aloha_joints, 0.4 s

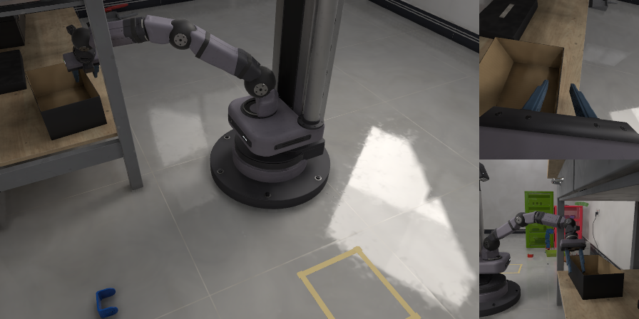R joints 25 49 51 -38 64 72, 577 -406 344, 6 -64 -77, -100 -9 0, 56. Torso joints 86. Camera 635 1026 1073, -33 -68 -66, -90 44 0
[0.433, 0.854, 0.881, -0.666, 1.110, 1.264, 0.44, 0.086]

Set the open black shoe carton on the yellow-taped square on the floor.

[0.432, 0.866, 0.944, -0.689, 1.052, 1.317, 0.44, 0.086]
